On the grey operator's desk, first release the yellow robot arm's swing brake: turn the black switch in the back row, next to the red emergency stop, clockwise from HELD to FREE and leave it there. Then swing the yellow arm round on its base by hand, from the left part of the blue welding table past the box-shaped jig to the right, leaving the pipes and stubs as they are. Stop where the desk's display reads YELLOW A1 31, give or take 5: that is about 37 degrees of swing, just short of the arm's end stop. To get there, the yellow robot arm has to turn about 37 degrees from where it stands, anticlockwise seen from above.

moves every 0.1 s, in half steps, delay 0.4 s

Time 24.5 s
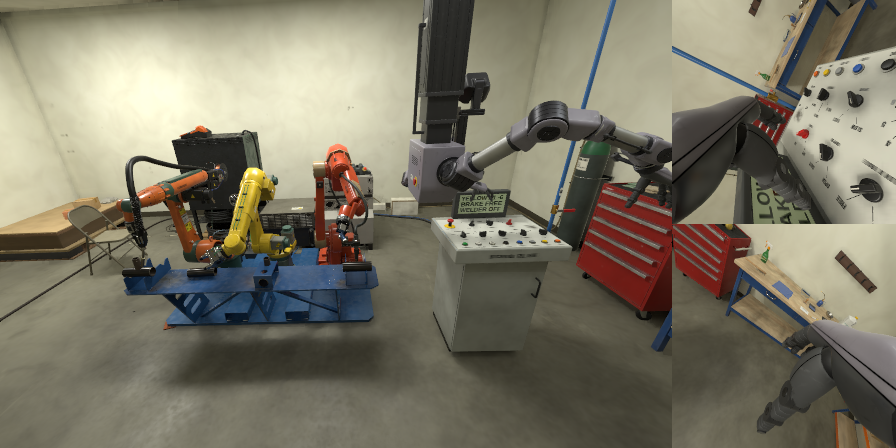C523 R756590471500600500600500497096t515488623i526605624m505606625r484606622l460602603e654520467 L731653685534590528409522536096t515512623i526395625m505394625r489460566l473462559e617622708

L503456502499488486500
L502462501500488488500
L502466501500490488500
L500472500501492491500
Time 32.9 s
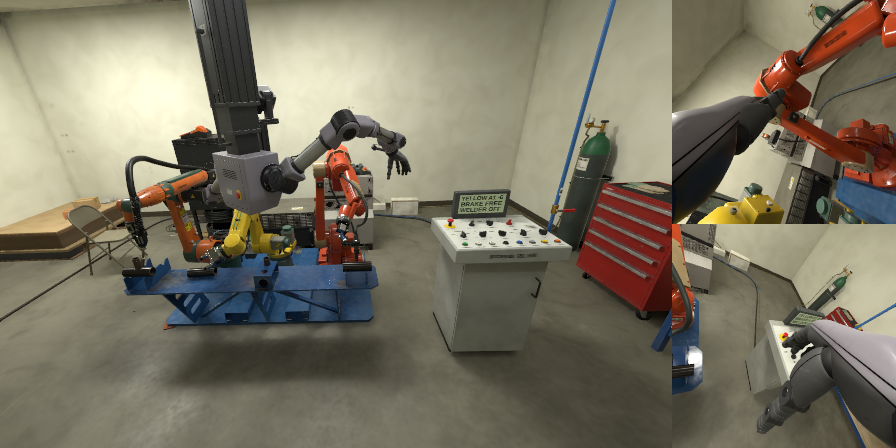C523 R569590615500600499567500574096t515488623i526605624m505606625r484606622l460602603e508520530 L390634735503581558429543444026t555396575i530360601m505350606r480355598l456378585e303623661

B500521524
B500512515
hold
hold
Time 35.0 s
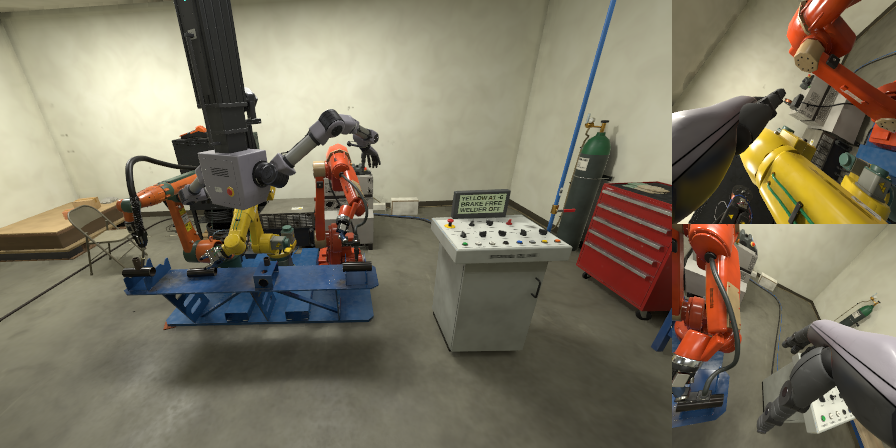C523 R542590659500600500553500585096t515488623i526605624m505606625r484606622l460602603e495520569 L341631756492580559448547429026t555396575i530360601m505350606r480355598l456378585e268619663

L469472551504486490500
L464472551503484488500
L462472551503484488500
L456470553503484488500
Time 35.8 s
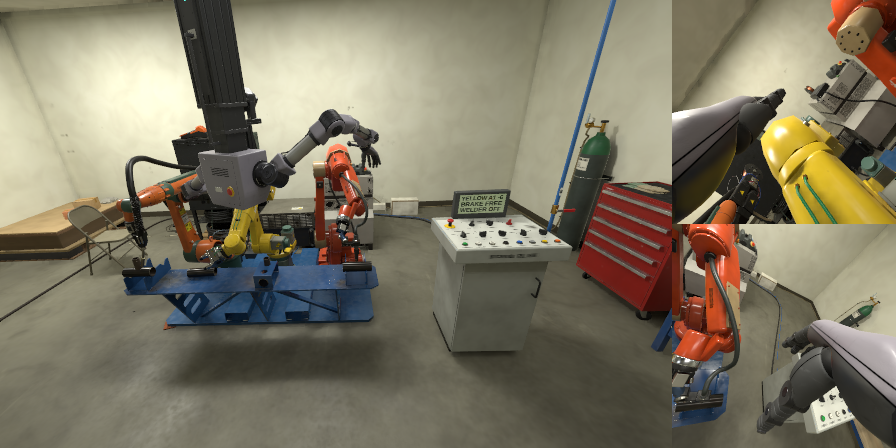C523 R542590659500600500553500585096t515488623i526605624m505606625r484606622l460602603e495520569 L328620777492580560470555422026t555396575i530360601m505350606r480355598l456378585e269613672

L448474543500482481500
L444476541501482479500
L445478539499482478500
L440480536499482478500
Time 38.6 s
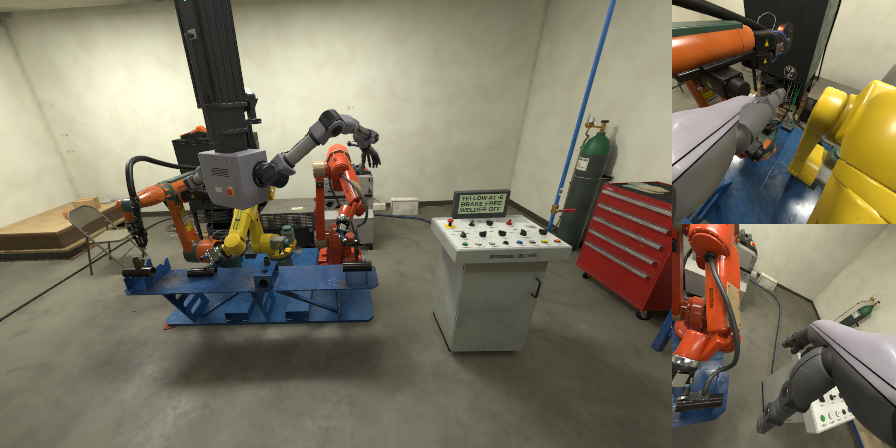C523 R542590659500600500553500585096t515488623i526605624m505606625r484606622l460602603e495520569 L282643796556577531566480428026t555396575i530360601m505350606r480355598l456378585e271606679

L527560463480500479500
L528558461480500479500
L528556458482500480500
L528550458483500482500
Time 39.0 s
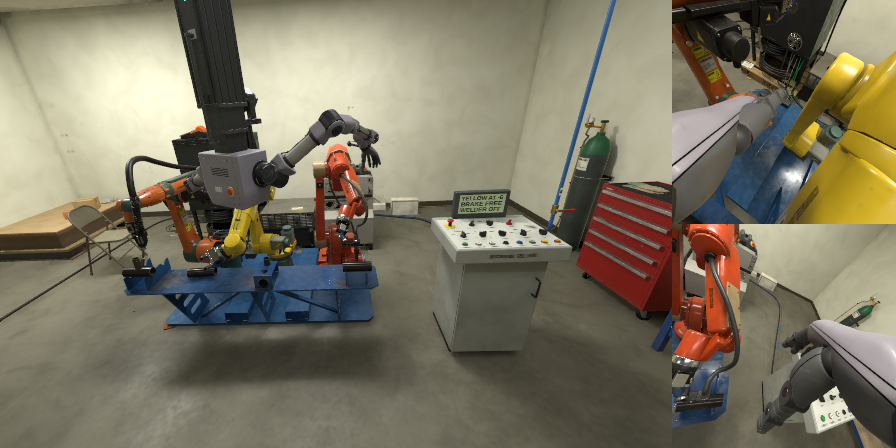C523 R542590659500600500553500585096t515488623i526605624m505606625r484606622l460602603e495520569 L286657789568570522563460434026t555396575i530360601m505350606r480355598l456378585e272609678

L528546458483500482500
L526542462484500483500
L525542463484502483500
L524536465485502486500
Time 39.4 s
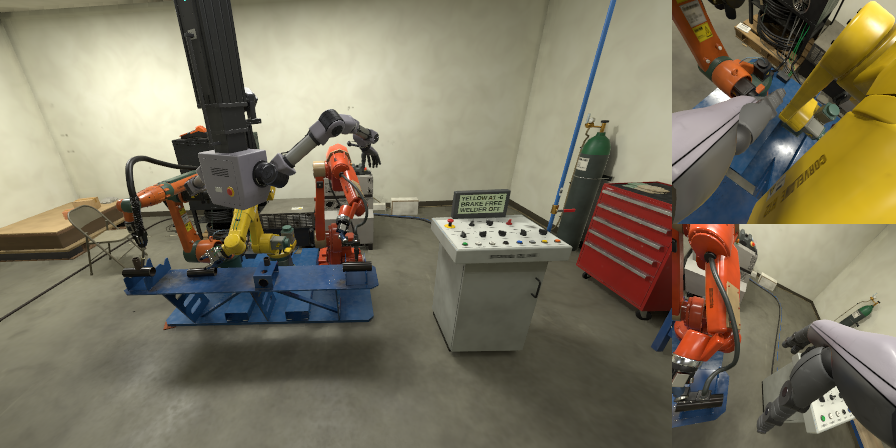C523 R542590659500600500553500585096t515488623i526605624m505606625r484606622l460602603e495520569 L293669780578561514556442441026t555396575i530360601m505350606r480355598l456378585e272612675

L524528465487502487500
L520524468490502489500
L516522474492500490500
L515518479493500493500
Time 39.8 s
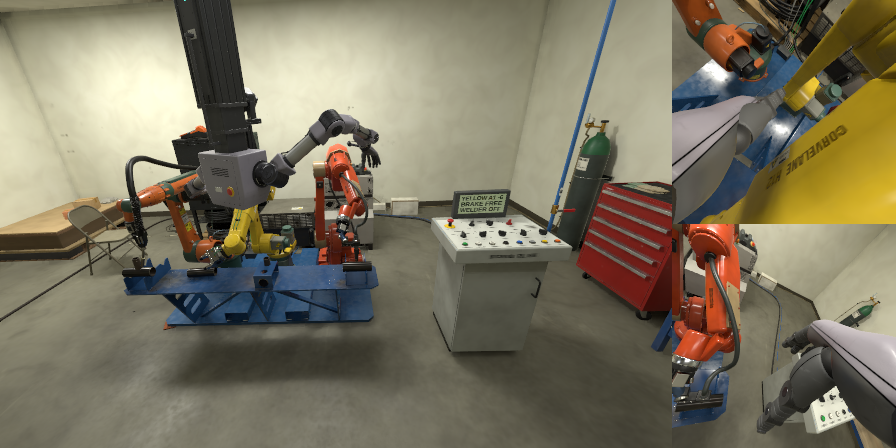C523 R542590659500600500553500585096t515488623i526605624m505606625r484606622l460602603e495520569 L298678772585552507547429448026t555396575i530360601m505350606r480355598l456378585e273615674

L510512483494500494500
L506508487496502495500
L502506492
L504504498498500499500
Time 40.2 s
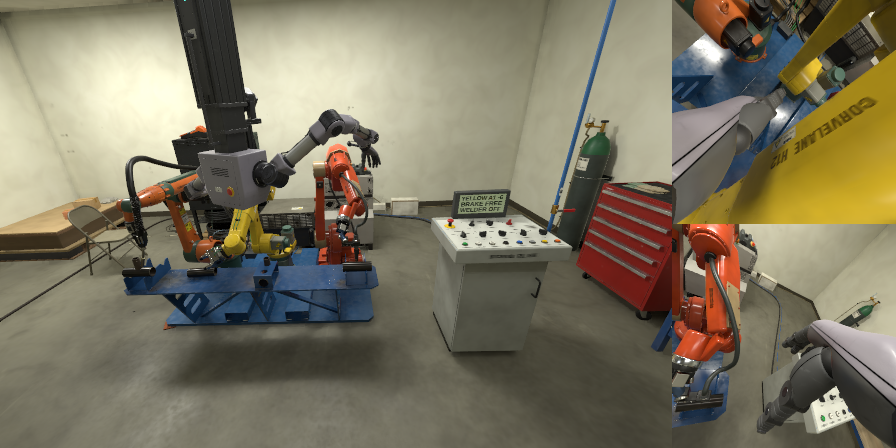C523 R542590659500600500553500585096t515488623i526605624m505606625r484606622l460602603e495520569 L303683766589546503542422453026t555396575i530360601m505350606r480355598l456378585e272617672

L501502498
hold
hold
L503500499
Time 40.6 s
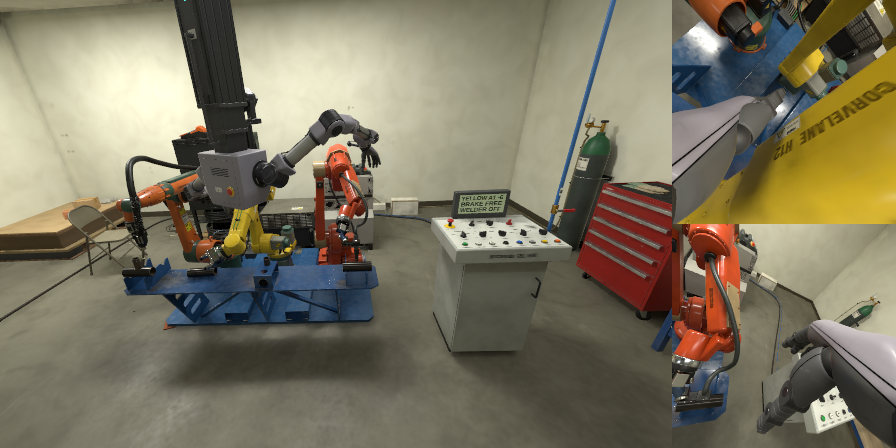C523 R542590659500600500553500585096t515488623i526605624m505606625r484606622l460602603e495520569 L304684763590543501539420455026t555396575i530360601m505350606r480355598l456378585e272617671

hold
L505500499
L508500498500498500500
L511500497
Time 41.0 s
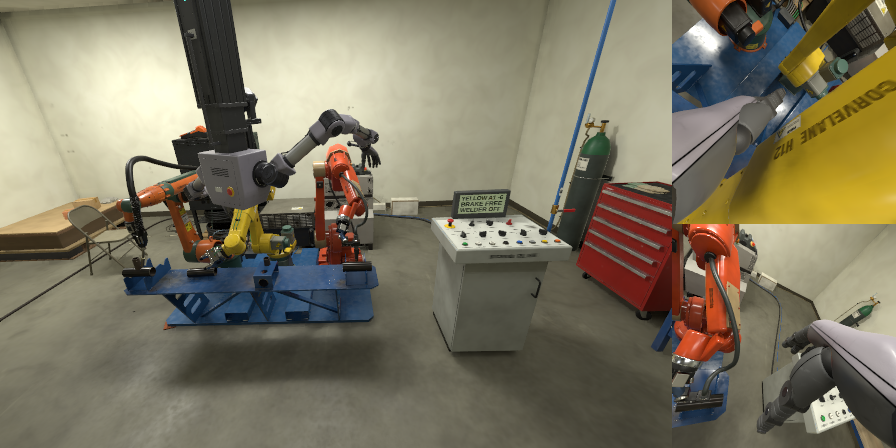C523 R542590659500600500553500585096t515488623i526605624m505606625r484606622l460602603e495520569 L304684763590543501539420455026t555396575i530360601m505350606r480355598l456378585e272617671

L514500497500496500500
L514500497
L515500498500496500500
L517500499
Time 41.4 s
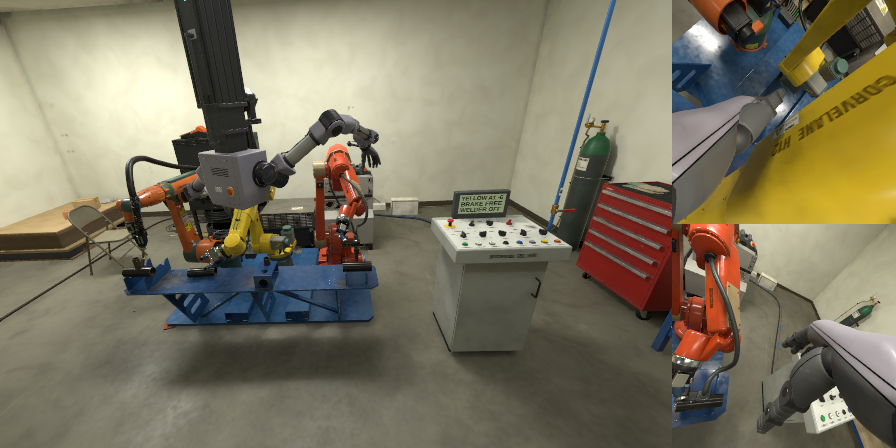C523 R542590659500600500553500585096t515488623i526605624m505606625r484606622l460602603e495520569 L306684763590543502539420456026t555396575i530360601m505350606r480355598l456378585e272617671

L519500495500496500500
L520500494500496500500
L519498495500496500500
L521498496500496500500
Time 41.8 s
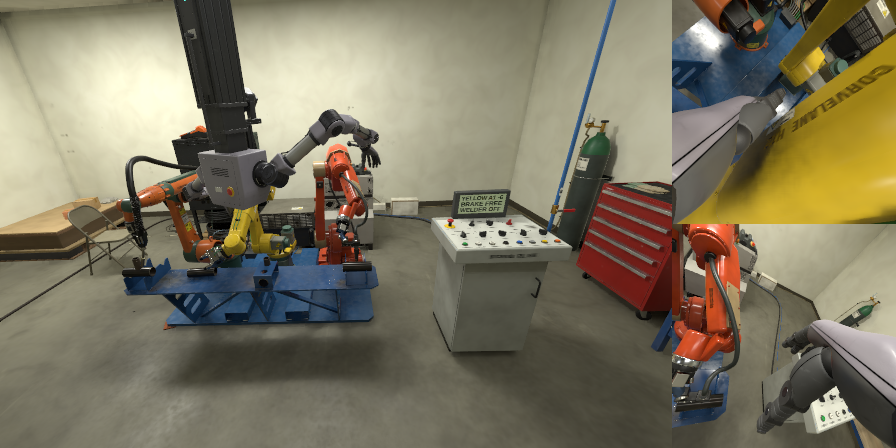C523 R542590659500600500553500585096t515488623i526605624m505606625r484606622l460602603e495520569 L309684762590543504541420457026t555396575i530360601m505350606r480355598l456378585e271618669

L521500496500496500500
L520502498500496500500
L522500499501496498500
L525500497
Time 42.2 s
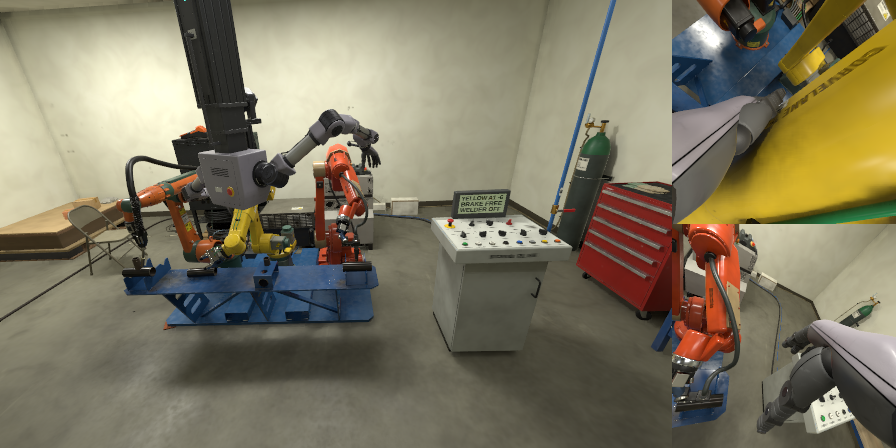C523 R542590659500600500553500585096t515488623i526605624m505606625r484606622l460602603e495520569 L313684761590543507542420458026t555396575i530360601m505350606r480355598l456378585e270618668

L531500495500498500500
L534500495500498500500
L539500493
L542502493502500501500
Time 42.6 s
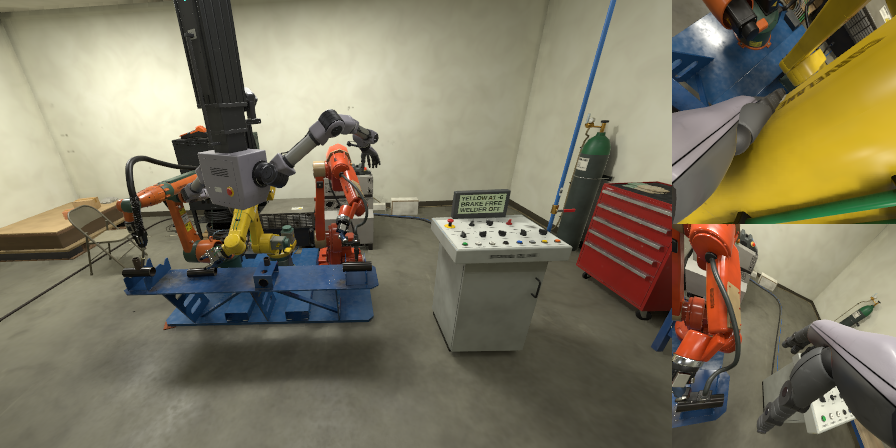C523 R542590659500600500553500585096t515488623i526605624m505606625r484606622l460602603e495520569 L315684761590543510543420459026t555396574i530360601m505350606r480355598l456378585e270619667

L545502492t501501500
L546504490
L546502493501500505500t501501501i500501500
L545502495t501501501i500498497
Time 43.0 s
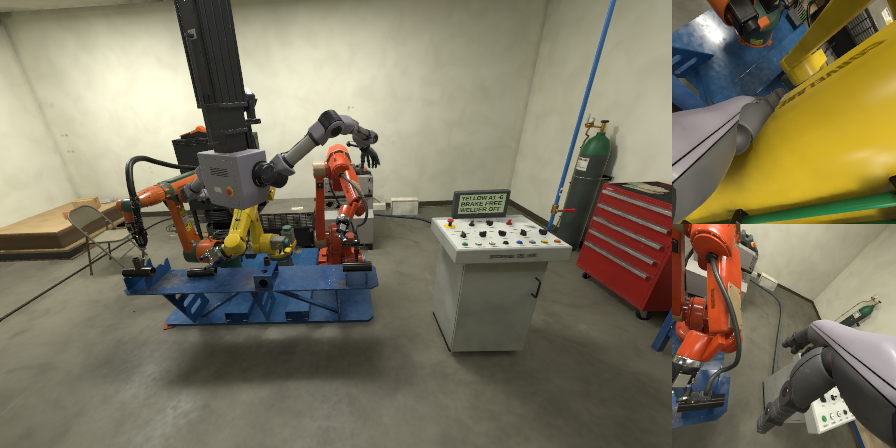C523 R541591660500600500553500585096t515488623i526605624m505606625r484606622l460602603e494520569 L315684762590542512543419461026t555396574i530360601m505350606r480355598l456378585e270620666

Ll500501501
Lt502501501i500496495
Lt502501502l500501501
Li501496494
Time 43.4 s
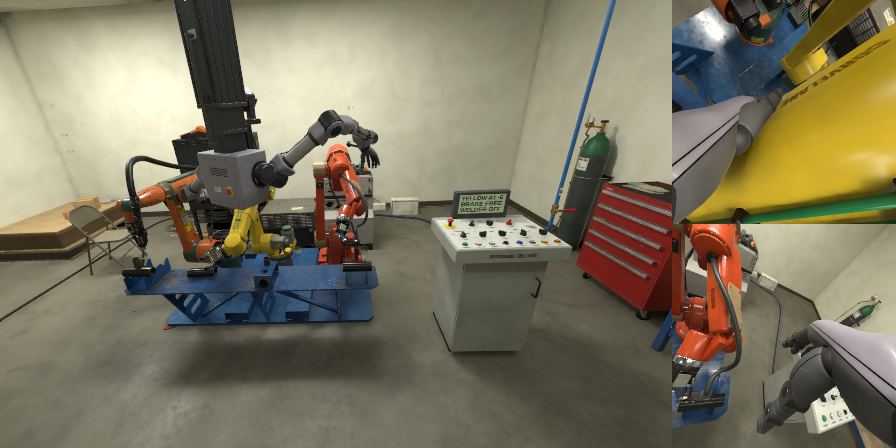C523 R541591659500600500553500585096t515488623i526605624m505606625r484606622l460602603e495520569 L316684761590541513543418462025t555395574i530361602m505350606r480355598l456377584e270620666

L539502493i500496495l500501501
L542502493i500497496
L546502493502502504500t502502501
L551502494i500497496
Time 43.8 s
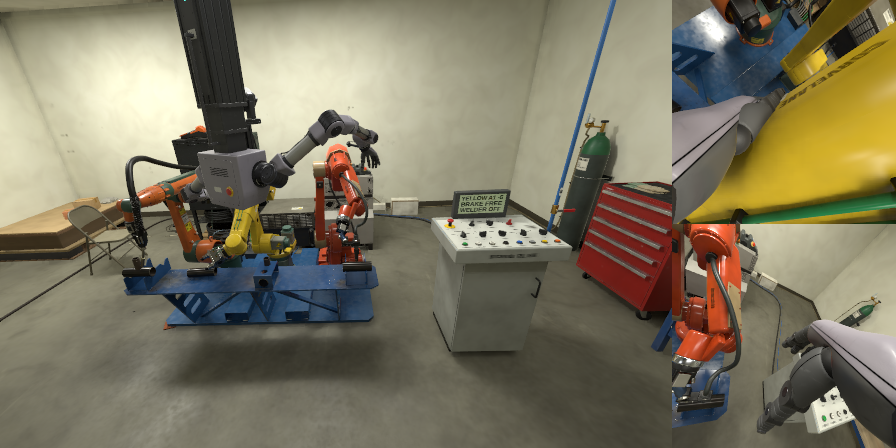C523 R541591659500600500553500585096t515488623i526605624m505606625r484606622l460602603e495520569 L317684761590542513543418462026t555396574i530359601m505350606r480355598l456378585e270620666

L555502494502500504500
L560500494t501501501
L560500494
L560500494503502507500t501501502
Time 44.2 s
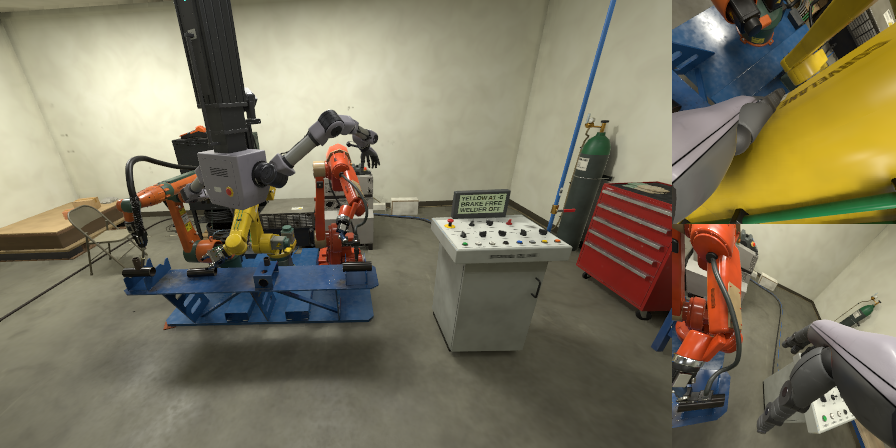C523 R541591659500600500553500585096t515488623i526605624m505606625r484606622l460602603e495520569 L317684761590541514543418462027t554396574i530359600m505350606r480355598l456378585e270620665

L555502494
L550502495t502502502l500501502
Lt503502501
L540504496501502503500t504502501l500501500
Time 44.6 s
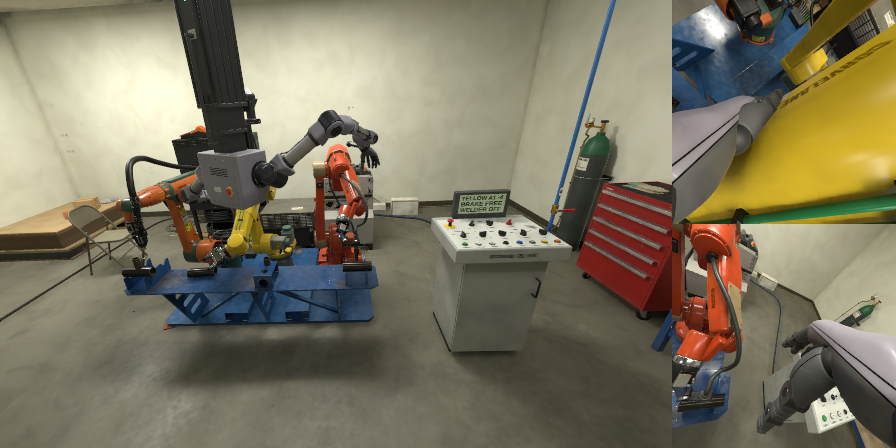C523 R541591659500600500553500585096t515488623i526605624m505606625r484606622l460602603e495520569 L320684761590541515544418463027t554396574i530358599m505350606r480355598l456378585e271621665

L537502497l500499498
Lt504502500l500499499
L535502496
Li500498497l500499498
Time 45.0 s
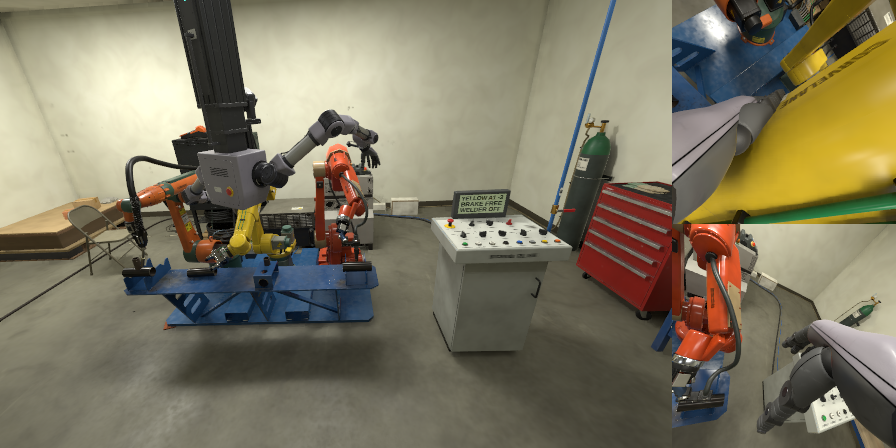C523 R541591659500600500553500585096t515488623i526605624m505606625r484606622l460602603e495520569 L322684761589542516545419463027t555396575i530358599m505350606r480355598l456378586e272623664

L536500499t502501501l500498497
L538498500t502501501i500497496l500499498
L539500498l500499499
L542502497
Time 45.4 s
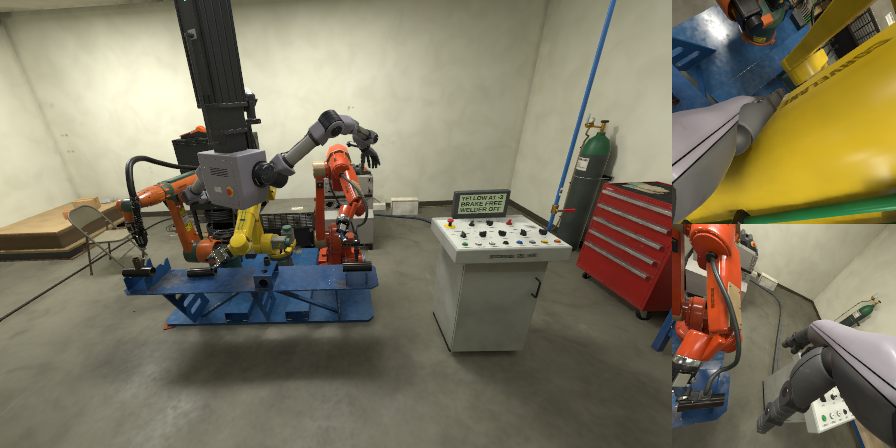C523 R541591659500600500553500585096t515488623i526605624m505606625r484606622l460602603e495520569 L322684760589542517545418464028t556396574i530358599m505350606r480355598l456378586e272623664

L546502498502502504500i500498498
L551502496l500498497
L557502495502500501500i500498497
L562502494i500498497
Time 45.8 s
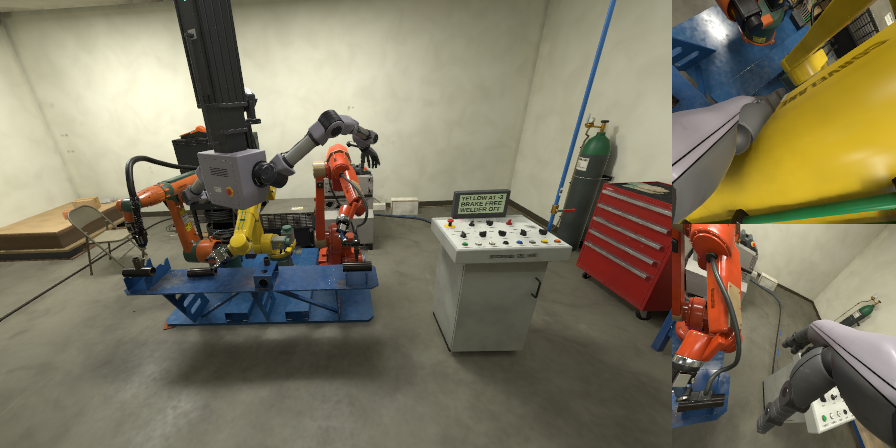C523 R541591659500600500553500585096t515488623i526605624m505606625r484606622l460602603e495520569 L322684761589542517545419463027t556396574i530358599m505350606r480355598l456378586e272623664

L568502492501500503500i500498497l500501500
L571502494502498504500t501501501i500498498l500500499
L574502494502498504500
L575500496502498504500i500498497
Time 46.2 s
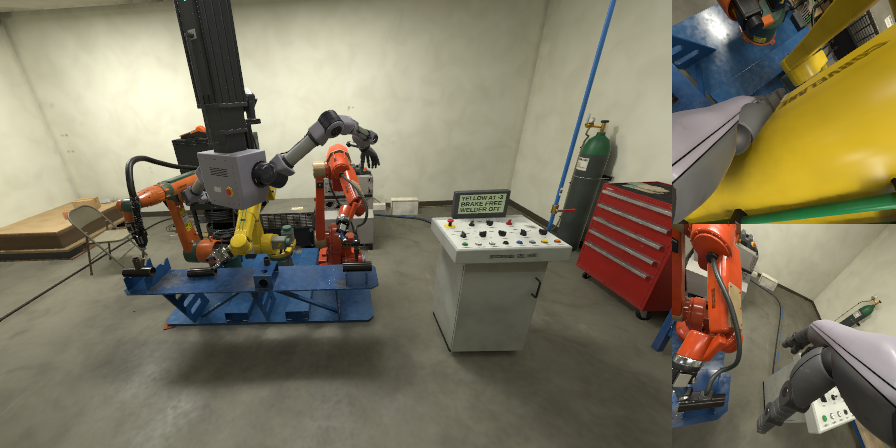C523 R541591659500600500553500585096t515488623i526605624m505606625r484606622l460602603e495520569 L324684761589542519546418464028t556396574i530357598m505350606r480355598l456377585e273625664

L572500497501498503500
L571500499501498503500i500501500l500499498
L567500498502498504500i500501501l500499498
L566500500502498504500l500499498
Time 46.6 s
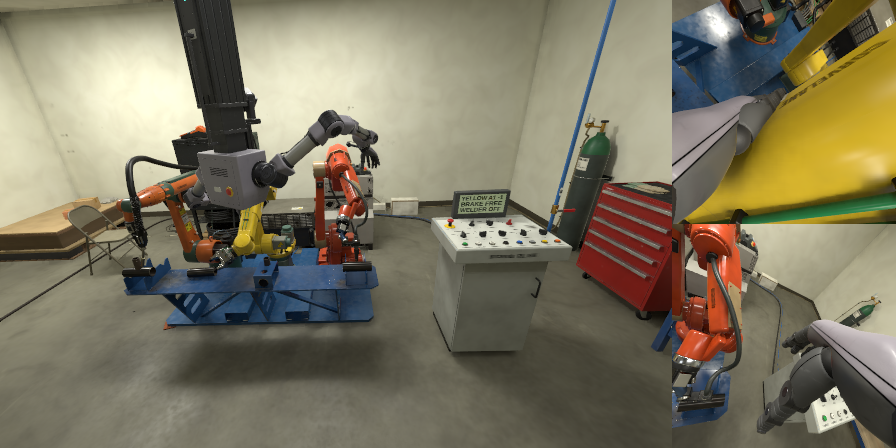C523 R541591659500600500553500585096t515488623i526605624m505606625r484606622l460602603e495520569 L329684760588542521547419466028t556396574i530356596m505350606r480355598l456378586e276629662

L566500500501498503500l500499497
L567500501502498501500l500499496
L567502501502498501500t500501501l499498495
L567502501501498503500l499498495
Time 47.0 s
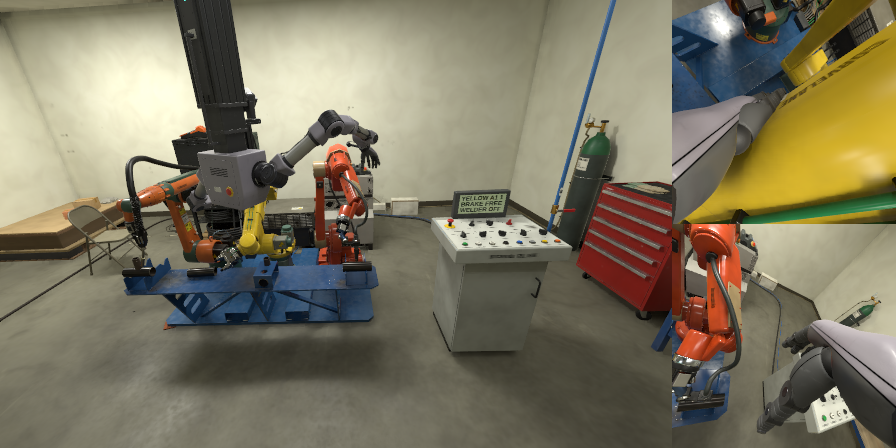C523 R541591659500600500553500585096t515488623i526605624m505606625r484606622l460602603e495520569 L335684760587543524549419467028t556396574i530356596m505350606r480355598l456379587e280633661

L570502501501498503500l500500501
L571500503501498503500l501502504
L570500505502498504500t500500501m500501500l500502503
L569500507502498504500m500497496l500501501
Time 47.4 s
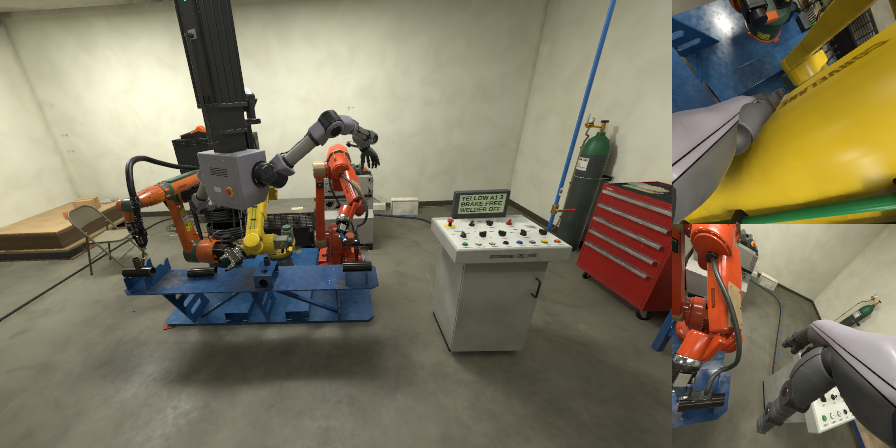C523 R541591659500600500553500585096t515488623i526605624m505606625r484606622l460602603e495520569 L339684760586542528550419470028t555396574i530357597m505350606r480355598l455377582e284637660

L569500507t500500501m500496495
L568502504501498503500
L567502506t501501501
L567502506499498502500t502501501
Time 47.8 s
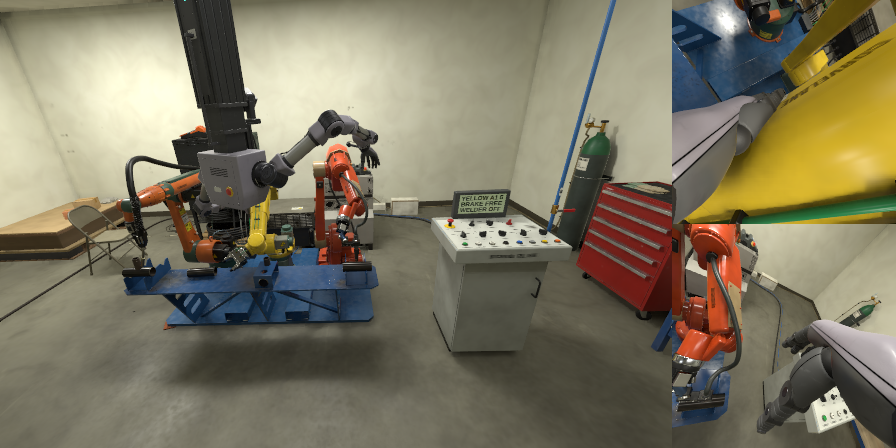C523 R541591659500600500553500585096t515488623i526605624m505606625r484606622l460602603e495520569 L345684761585542531551419471027t556396574i530357597m505352608r480355598l456378585e290642660

L569502507499498502500t501501501
L569502507500498500500
L569502507502498501500t499500501
L568502508501498503500t500501501
